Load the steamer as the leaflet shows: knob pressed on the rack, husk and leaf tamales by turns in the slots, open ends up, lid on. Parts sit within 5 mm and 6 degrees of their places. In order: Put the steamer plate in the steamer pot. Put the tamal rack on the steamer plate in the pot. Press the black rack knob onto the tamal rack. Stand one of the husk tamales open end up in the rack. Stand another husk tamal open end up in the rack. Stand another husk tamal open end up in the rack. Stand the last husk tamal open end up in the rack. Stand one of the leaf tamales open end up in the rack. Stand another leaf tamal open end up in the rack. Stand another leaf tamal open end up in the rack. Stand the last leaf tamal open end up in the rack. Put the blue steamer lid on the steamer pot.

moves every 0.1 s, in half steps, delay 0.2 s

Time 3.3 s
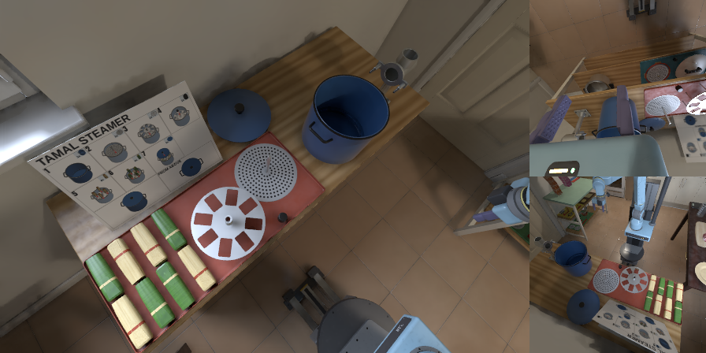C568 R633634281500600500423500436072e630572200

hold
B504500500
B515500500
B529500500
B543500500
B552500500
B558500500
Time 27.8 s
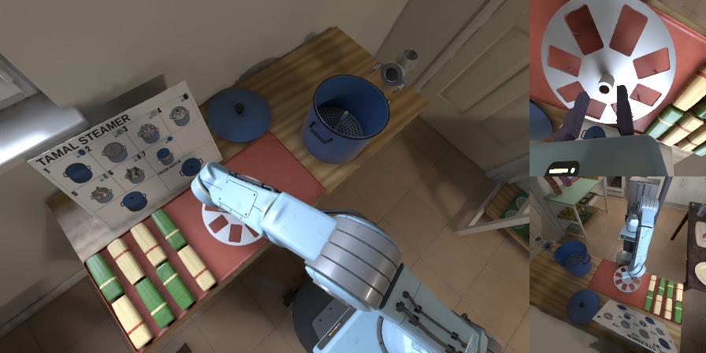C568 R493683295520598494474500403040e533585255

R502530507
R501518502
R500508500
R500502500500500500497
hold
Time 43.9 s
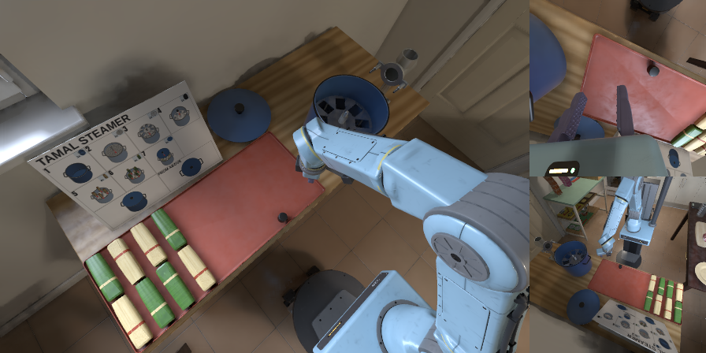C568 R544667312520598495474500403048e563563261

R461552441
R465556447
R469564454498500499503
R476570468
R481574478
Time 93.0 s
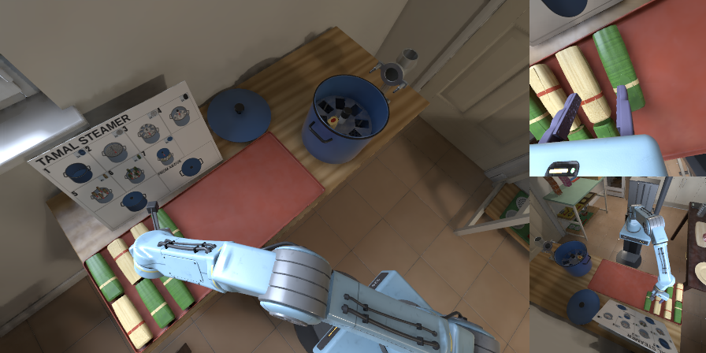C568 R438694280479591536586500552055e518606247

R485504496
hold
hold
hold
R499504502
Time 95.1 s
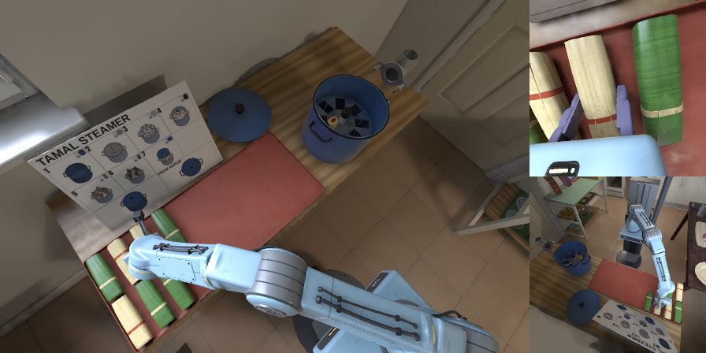C568 R429707278473591533577500564046e513622248

R500500500500500500490
R500500500500500500490
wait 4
R500480500
R502460501
R510440503500504500500
R523440507500512500500
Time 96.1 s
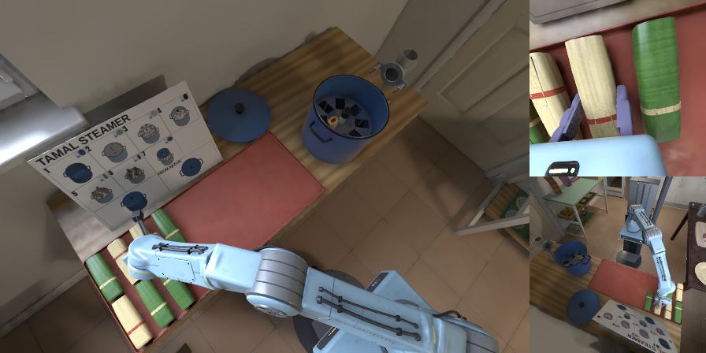C568 R429703278473591533577500564045e514619248

R544454512500524500500
R565476518500532500500
R575486521500538500500
R575490521500540500500
R573492521500538500500
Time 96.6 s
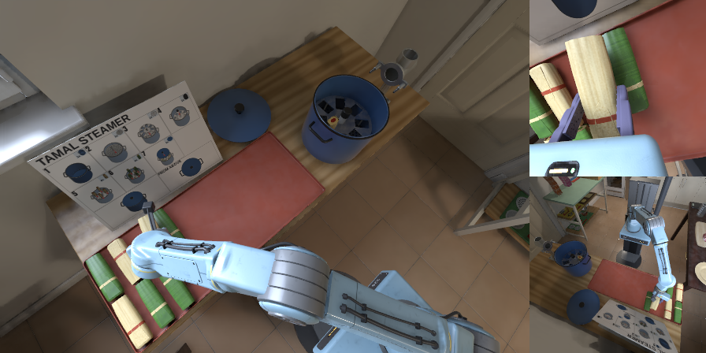C568 R440693282480590538588500548045e518606247

R571496520500538500500
R574496519500540500500
R570498518501540498500
R570498518501540498500
R568500517500538500500
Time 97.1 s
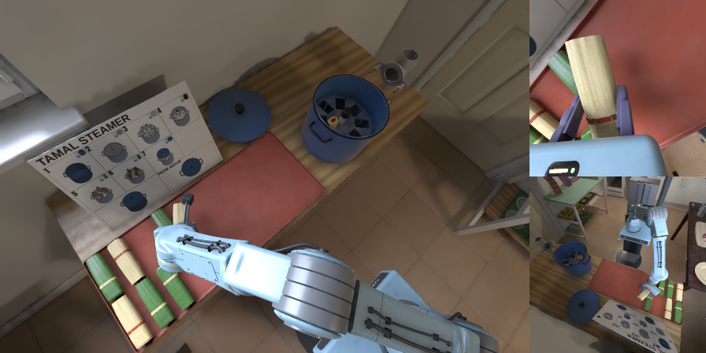C568 R460692287494590542599500513045e523594245

R566498517500538500500
R566500517500540500500
R564500516500538500500
R562498515498538499500
R560498515498540499500
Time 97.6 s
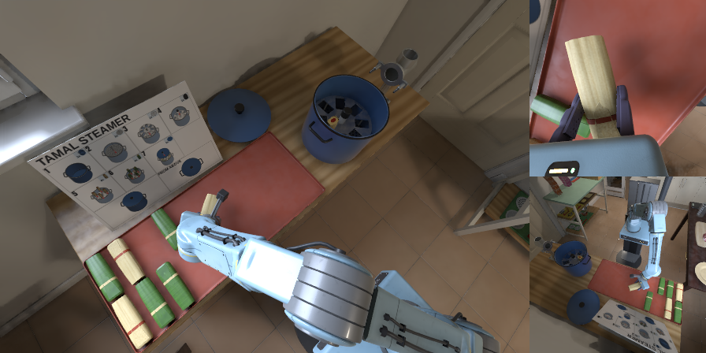C568 R480692292511590541596500473045e526588245

R556500516500538500500
R554500513501538498500
R554500513501538498500
R554500513500540500500
R548500514500538500500
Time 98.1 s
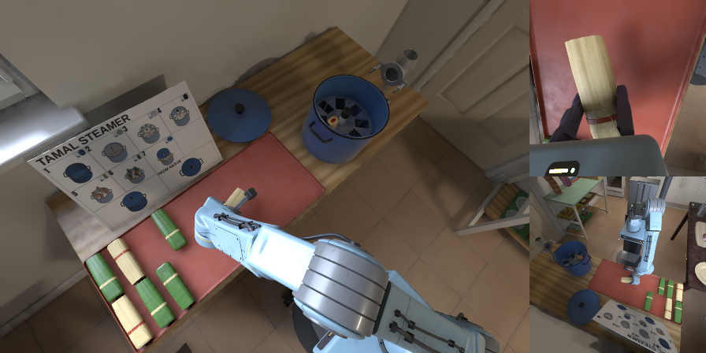C568 R494692296525591535582500443045e529586247

R548502514500538500500
R544506512500538500500
R542506512500538500500
R540508511500538500500
R538508511500538500500
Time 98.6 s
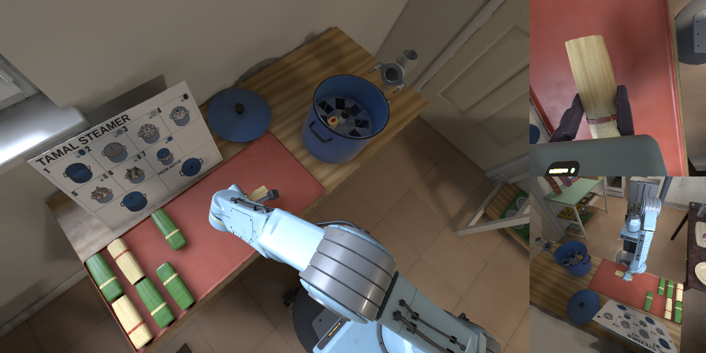C568 R509693300536591522553500415045e532586253

R536508512500538500500
R532508513500538500500
R530508511500538500500
R528508510500538500500
R524508509500538500500e501514517
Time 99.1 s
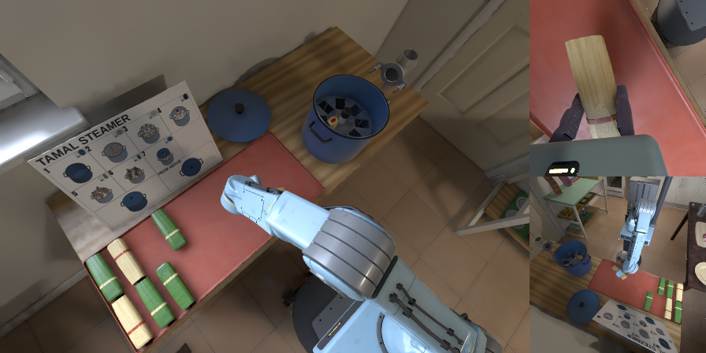C568 R518695303542591508519500402045e534588259

R522508510501540498500
R520508510500538500500
R520508510500538500500
R518508509500538500500
R512508508500538500500
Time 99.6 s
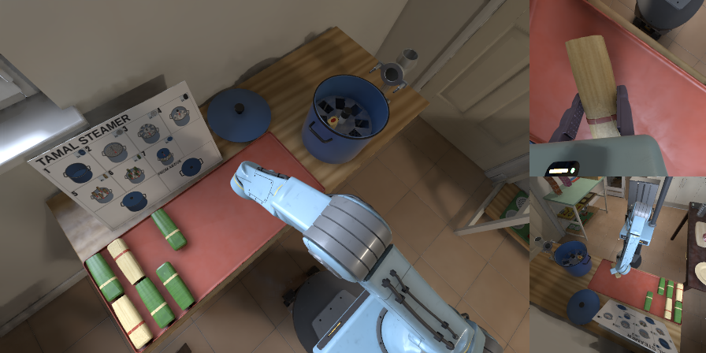C568 R524698305542591492482500402045e535591265

R510508509500538500500
R508508508500538500500
R506508508500538500500
R504508507500538500500
R500508506500540500500
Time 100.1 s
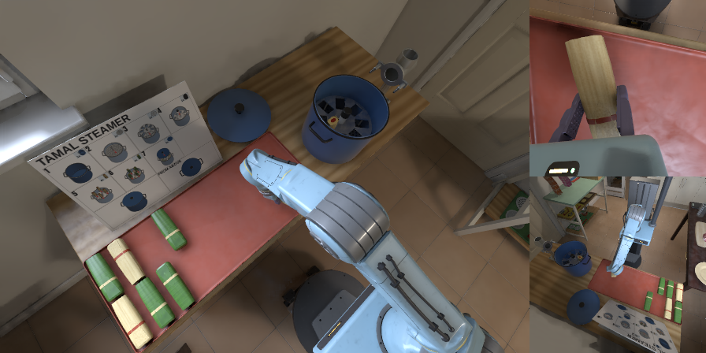C568 R527700307537590479452500413045e537594269

R498512506500538500500
R498516506500532500500
R499524504500522500500
R499526502500510500500
R500518500500504500500
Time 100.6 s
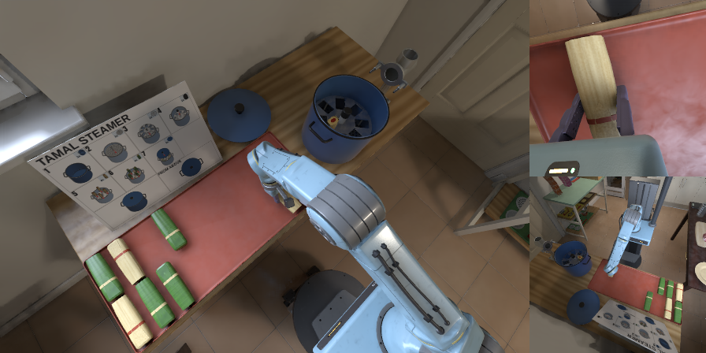C568 R527704309528590468424500434045e539599275

hold
hold
R501500498500500500515
R501502498500500500512
hold
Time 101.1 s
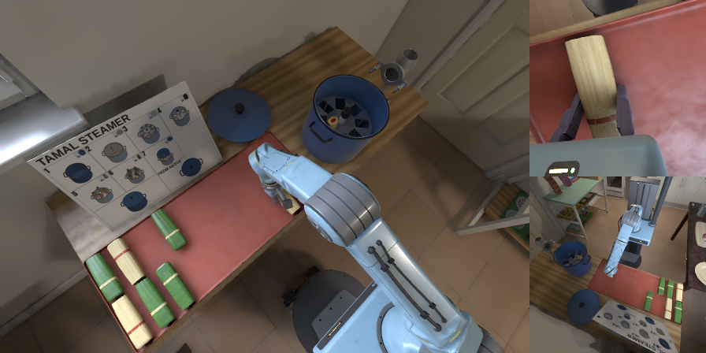C568 R527707309527590467423500436047e538601276

hold
hold
hold
R496498499503500503500
R495496496507500506500
R495496496514500510500
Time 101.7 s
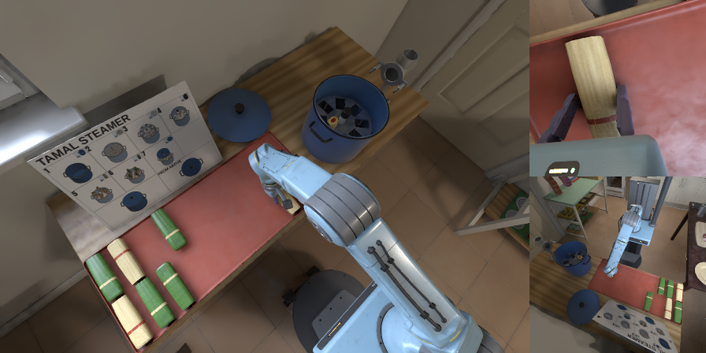C568 R527707309527590467423500436057e538601276

R499500498520500516500
R501500498525500522500
R503500497527500522500
R505500495527500522500
R506500493527500522500
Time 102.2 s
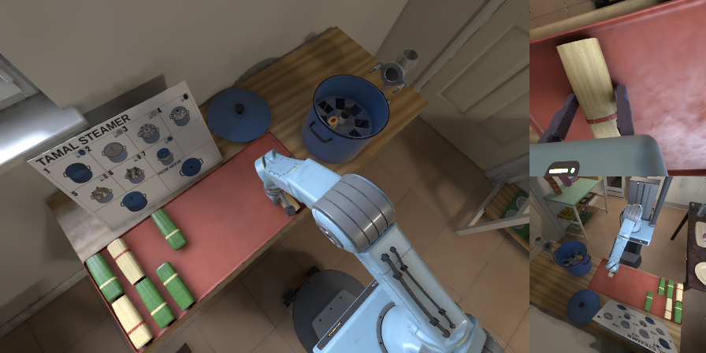C568 R526707308515597481423499436057e540593273

R506500493527500522500
R504500493527500522500
R507500491527500522500
R508500492527500522500
R508500492529500523500
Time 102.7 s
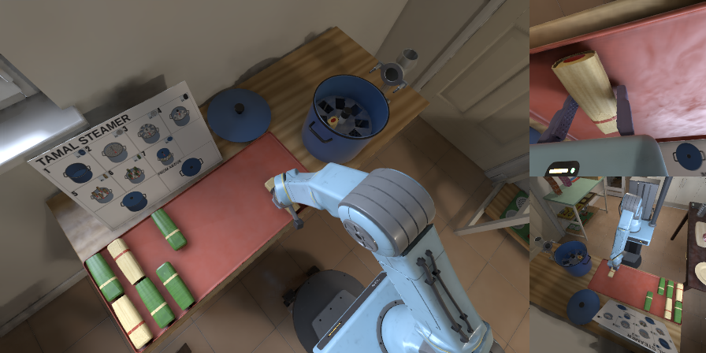C568 R527707306495600506423500436057e548583271

R508500494528500525500
R508498492526500524500e561506550
R508498494527500522500e549518547
R504498493529500523500e534526543
R504500495528500525500e524532540
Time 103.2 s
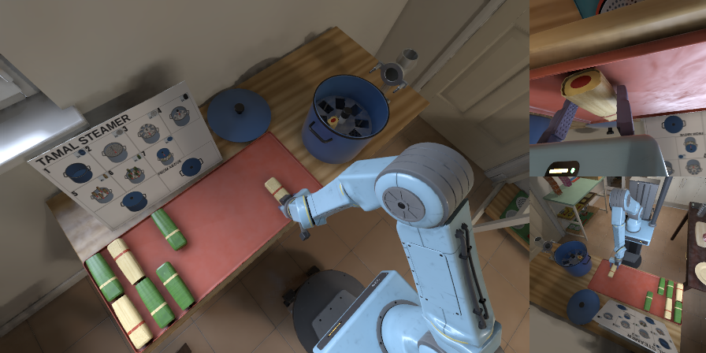C568 R530707304474592530423500436057e562581281

R504498495526500524500
R503498497526500524500
R501498498527498522500
R500500500529500523500
R499498502528500525500
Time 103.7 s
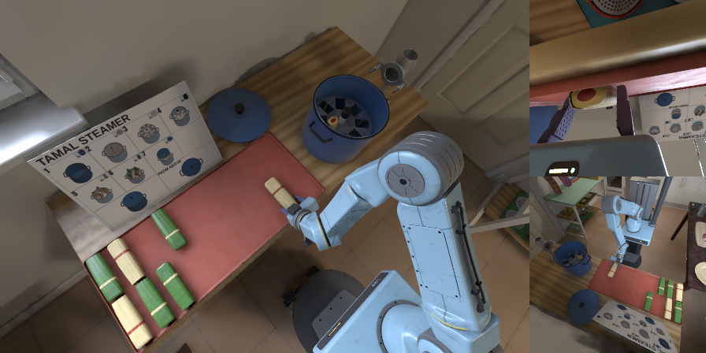C568 R531706302457574551423500436057e568589291

R499498502528500525500
R499498502529500523500
R498500501527500522500
R499500502527500522500
R501498504529500523500
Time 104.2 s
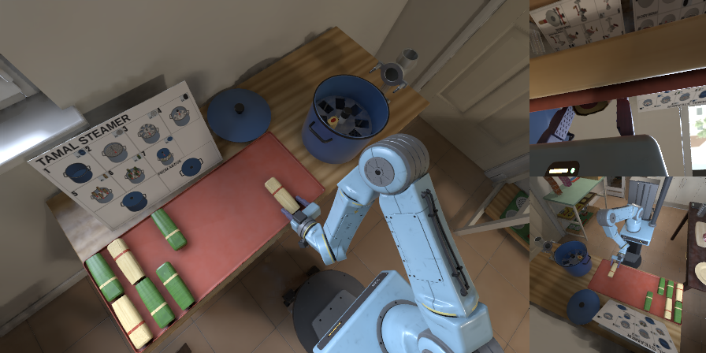C568 R531705302443548567424500436057e568607301

R503498505527500522500
R505500505525500522500
R505500505520500516500
R503500503514500510500
hold
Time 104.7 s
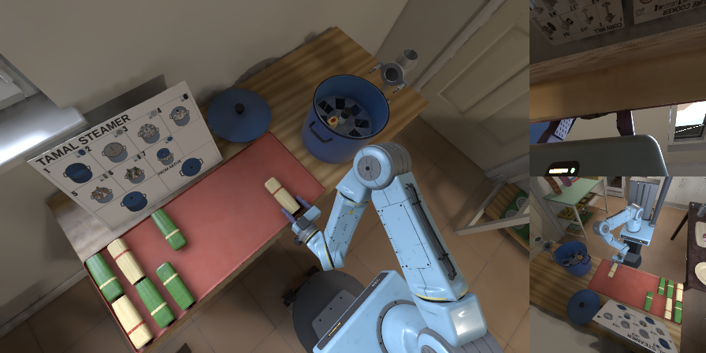C568 R531705303436519575424500435057e577628309

R501502502501500502500
hold
hold
R500500500500500500460
R500500500500500500460
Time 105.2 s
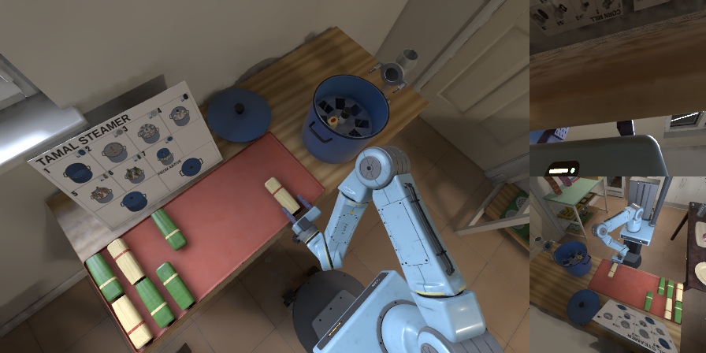C568 R532705303436511576424500435057e581634311

R500500500500500500460
R500500500500500500460
R500500500500500500490
R498500499500500500490
R498500499500500500490
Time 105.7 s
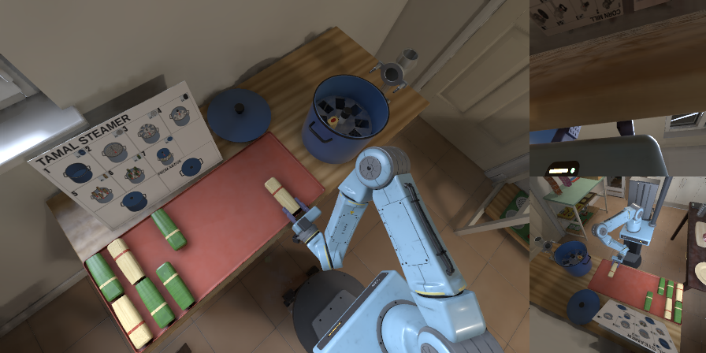C568 R532705303436511576424500435042e581634311

hold
hold
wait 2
R499494502495500495500
R499486504488500490500
R496476505482500484500
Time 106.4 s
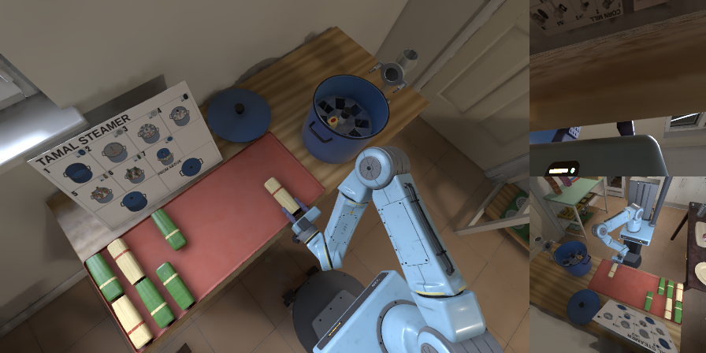C568 R531705303436511576424500435042e581634311

R496470507477500479500
R493466509475500478500
R493468510473500478500
R490470512474500476500
R490470512475500476500
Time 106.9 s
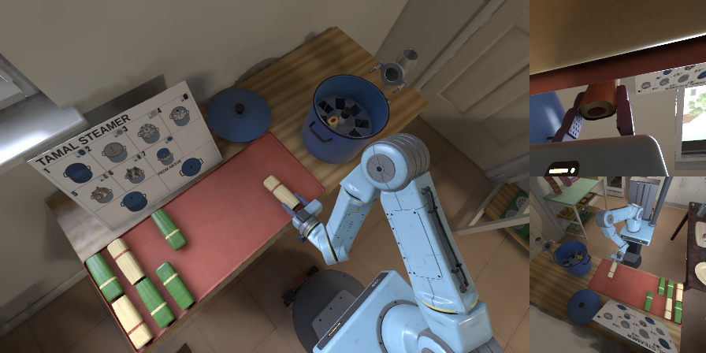C568 R530697306440540570424499435042e570601299

R488470513475500478500
R490472514473500478500e517420447
R487476515473500478500e519434454
R487476517475500478500e511444453
R487478517475500478500e499454452
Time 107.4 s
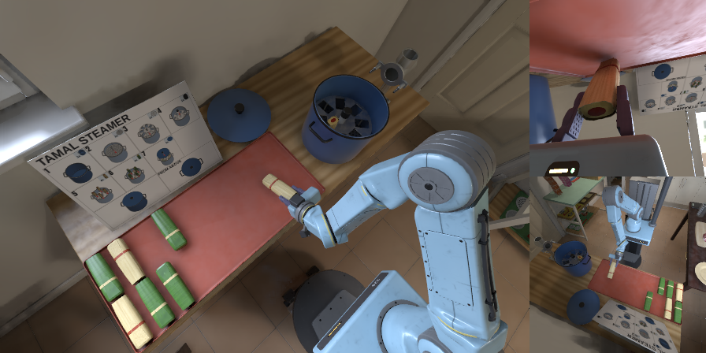C568 R527690309450564558424500435042e571580286

R484478520474500476500e487462451
R481480522474500476500
R481480522473502478500
R482474520473500478500
R482454520476500481500
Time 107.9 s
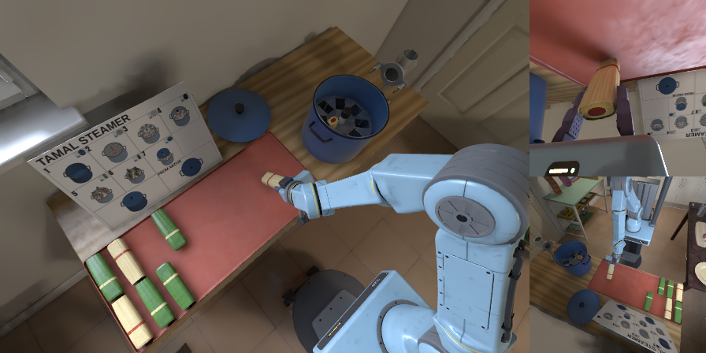C568 R523684315466585540424500435042e570568273

R484434518480500482500
R493418519480500482500
R496410522478500481500
R504412524477502479500
R509412527477502479500
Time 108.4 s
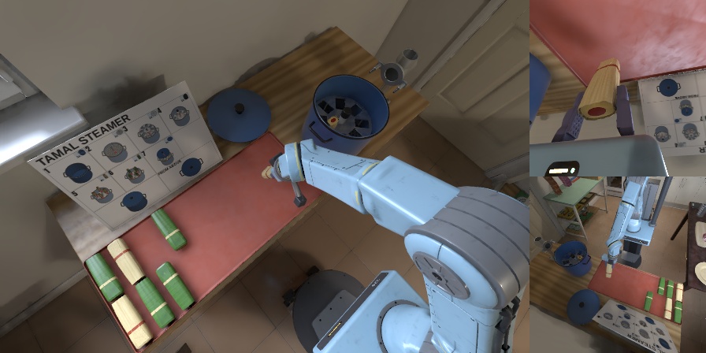C568 R519668320482596520424500435042e558564258

R519418530477500479500
R531420531477500477500
R543424533481500480500
R553428532484502483500
R567438529491502489500
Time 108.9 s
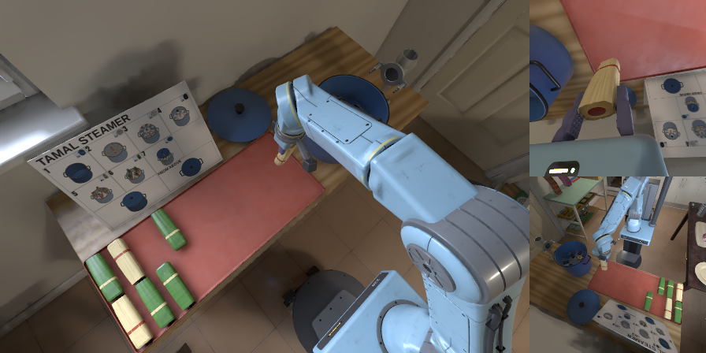C568 R525643328504600498424502435042e558565260

R574448525496500493500
R580454525499500496500
R583460532501500496500
R583468536503500497500
R580476539503500497500
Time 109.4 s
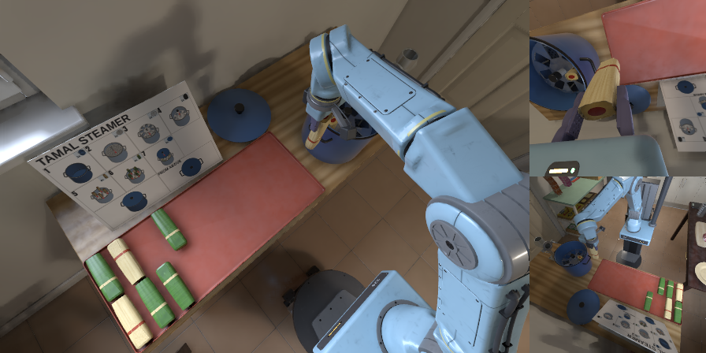C568 R545628336510599494424504436042e567563263

R580480548503500497500
R578486555504500495500
R574494560504500495500
R571498566503500497500
R568500575503500497500
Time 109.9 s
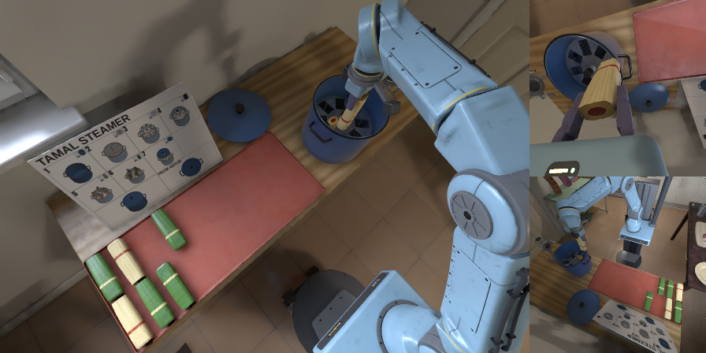C568 R566624349514599497424509436042e575564271

R561500578503500497500
R554502580503500497500
R549502578503500497500
R541508570503500497500
R533514559503500497500
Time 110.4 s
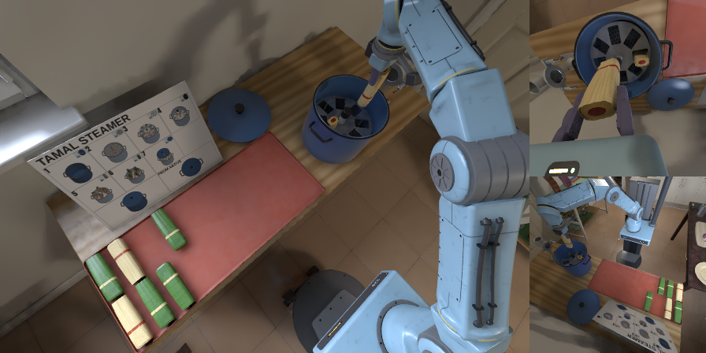C568 R581624368516599499424512436042e580575286

R527518551
R523540542
R520566531499502504500
R512564518496500505500
R506548510497500503500
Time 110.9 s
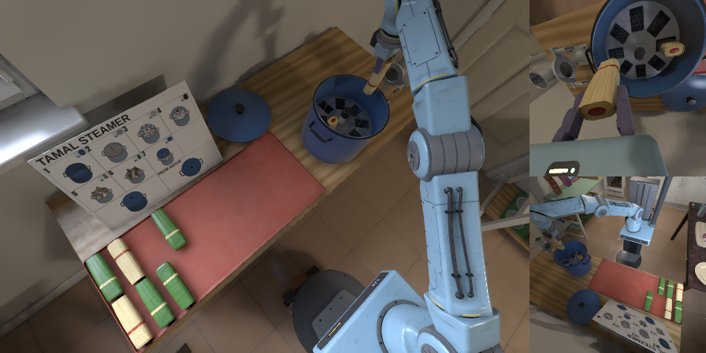C568 R589631383518598500424514436042e588596302

R501526504499500502500
hold
hold
hold
R500506500499502502500
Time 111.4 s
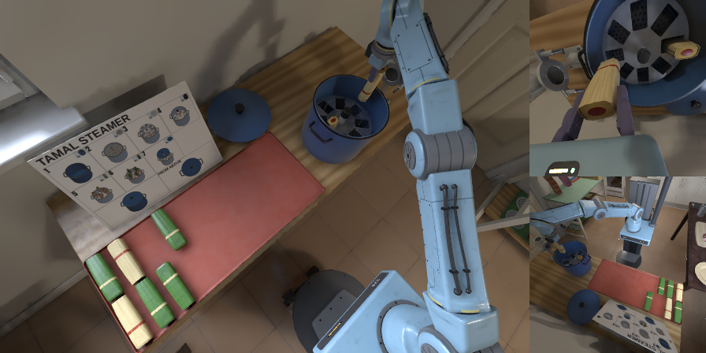C568 R590640385515599499424511436042e590601305

R501516502499506502500
R505532504497510503500
R505544505497514503500
R505548505496516505500
R503546505496514505500
R503534505497510503500
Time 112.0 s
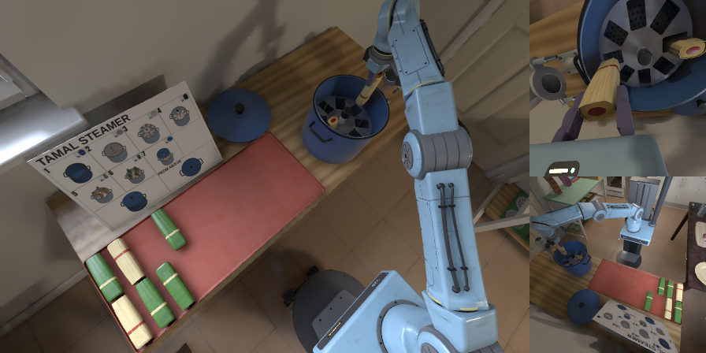C568 R591647385513599496419508441042e591604306

R501522502499506502500
R500508500499504502500
hold
hold
R500500500
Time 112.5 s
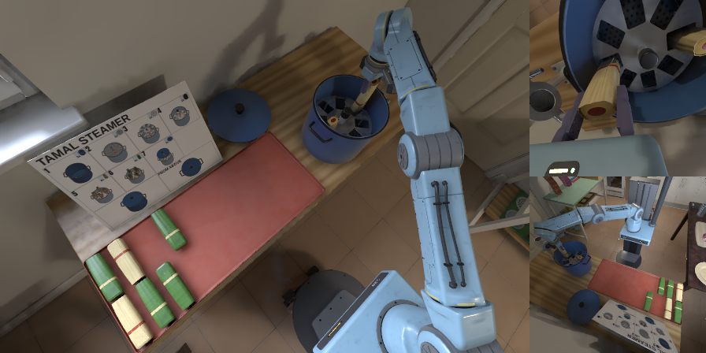C568 R591655386508599493414504449042e592610309

hold
R500502500
R499502498
R499504498
R499506498
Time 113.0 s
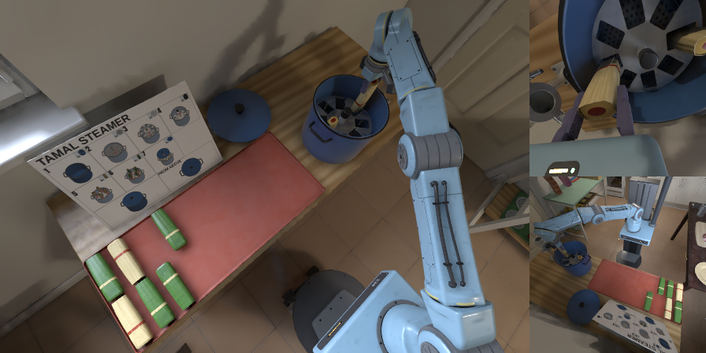C568 R591655386508599493414503449042e592610309

R500510500
R500510500
R502510501
R502510501
R500510500
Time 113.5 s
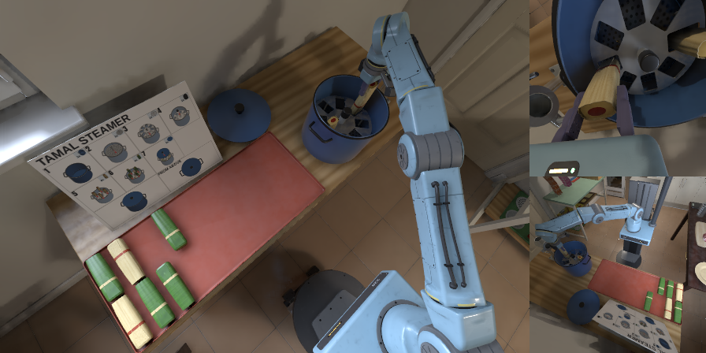C568 R591658386509599493414503449042e592609308

R500510500
R500510500
R502510501
R500510500
R500510500
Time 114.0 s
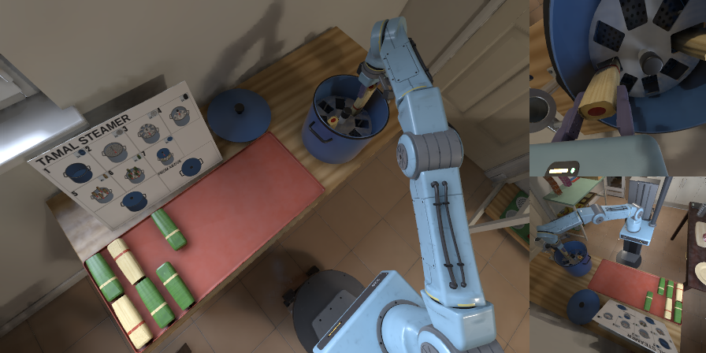C568 R591661386509599493414504449042e591609308

R499508502499500502500
R500510500
R502510501
R500510500
R500510500
